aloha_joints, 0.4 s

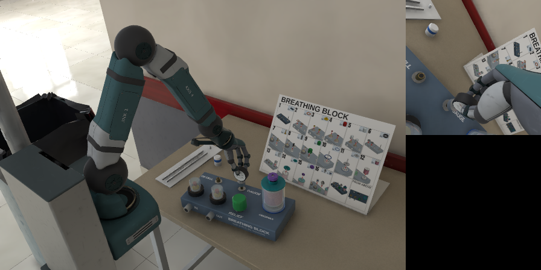R joints 14 21 134 -8 -26, 481 -104 135, -9 -25 -96, 98 13 -12, 15, tips 15 31 124, 22 60 125, 4 61 126. Torso joints 693. Base. Camera -354 -816 996, 58 61 -54, 66 -74 -12
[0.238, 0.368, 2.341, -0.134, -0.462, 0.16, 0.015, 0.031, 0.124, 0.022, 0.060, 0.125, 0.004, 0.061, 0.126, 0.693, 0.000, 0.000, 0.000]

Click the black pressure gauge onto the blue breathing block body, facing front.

[0.244, 0.368, 2.369, -0.192, -0.445, 0.00, 0.017, 0.050, 0.118, 0.021, 0.048, 0.121, 0.004, 0.053, 0.123, 0.693, 0.000, 0.000, 0.000]
